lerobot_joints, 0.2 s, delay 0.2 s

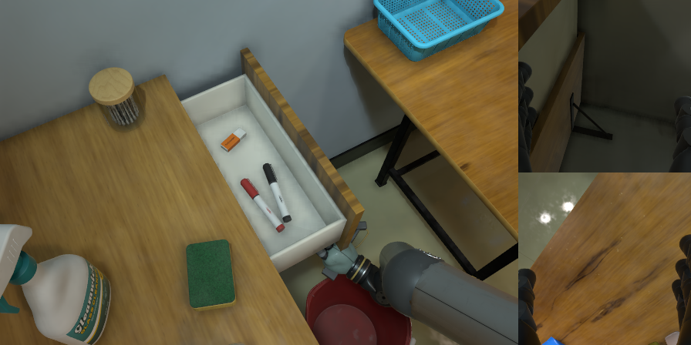R joints 137 -12 -125 57 -84 62 57, 558 42 1031, 0 0 -100, 0 100 0, 126, tips 0 -75 145, 23 74 147, 0 74 147, -23 74 147. L joints 37 48 -103 59 -63 -102 -135, 375 682 553, 33 94 7, 16 2 -99, 126, tips 0 76 145, 23 -72 147, 0 -74 147, -23 -74 147. Torso joints 544. Camera -3 633 1496, 46 16 -88, 29 -96 -3
{"right_j1.pos": 136.7, "right_j2.pos": -12.4, "right_j3.pos": -125.1, "right_j4.pos": 56.9, "right_j5.pos": -84.0, "right_j6.pos": 61.7, "right_j7.pos": 57.2, "right_grip.pos": 100, "right_thumb_x.pos": 0.0, "right_thumb_y.pos": -75.3, "right_thumb_z.pos": 145.1, "right_index_x.pos": 23.0, "right_index_y.pos": 73.6, "right_index_z.pos": 146.7, "right_middle_x.pos": 0.0, "right_middle_y.pos": 73.6, "right_middle_z.pos": 146.7, "right_ring_x.pos": -23.0, "right_ring_y.pos": 73.6, "right_ring_z.pos": 146.7, "left_j1.pos": 36.9, "left_j2.pos": 48.4, "left_j3.pos": -102.6, "left_j4.pos": 59.2, "left_j5.pos": -63.4, "left_j6.pos": -101.9, "left_j7.pos": -135.3, "left_grip.pos": 100, "left_thumb_x.pos": 0.0, "left_thumb_y.pos": 75.8, "left_thumb_z.pos": 144.9, "left_index_x.pos": 23.0, "left_index_y.pos": -72.2, "left_index_z.pos": 147.4, "left_middle_x.pos": 0.0, "left_middle_y.pos": -74.0, "left_middle_z.pos": 146.6, "left_ring_x.pos": -23.0, "left_ring_y.pos": -74.0, "left_ring_z.pos": 146.6, "t1.pos": 543.7}

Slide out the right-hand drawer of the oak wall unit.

{"right_j1.pos": 136.7, "right_j2.pos": -12.3, "right_j3.pos": -124.9, "right_j4.pos": 57.0, "right_j5.pos": -84.0, "right_j6.pos": 61.5, "right_j7.pos": 57.3, "right_grip.pos": 100, "right_thumb_x.pos": 0.0, "right_thumb_y.pos": -75.3, "right_thumb_z.pos": 145.1, "right_index_x.pos": 23.0, "right_index_y.pos": 73.6, "right_index_z.pos": 146.8, "right_middle_x.pos": 0.0, "right_middle_y.pos": 73.6, "right_middle_z.pos": 146.8, "right_ring_x.pos": -23.0, "right_ring_y.pos": 73.6, "right_ring_z.pos": 146.8, "left_j1.pos": 38.8, "left_j2.pos": 41.7, "left_j3.pos": -98.0, "left_j4.pos": 56.0, "left_j5.pos": -65.6, "left_j6.pos": -104.7, "left_j7.pos": -140.0, "left_grip.pos": 100, "left_thumb_x.pos": 0.0, "left_thumb_y.pos": 75.7, "left_thumb_z.pos": 144.9, "left_index_x.pos": 23.0, "left_index_y.pos": -78.0, "left_index_z.pos": 144.5, "left_middle_x.pos": 0.0, "left_middle_y.pos": -74.1, "left_middle_z.pos": 146.5, "left_ring_x.pos": -23.0, "left_ring_y.pos": -74.1, "left_ring_z.pos": 146.5, "t1.pos": 543.9}
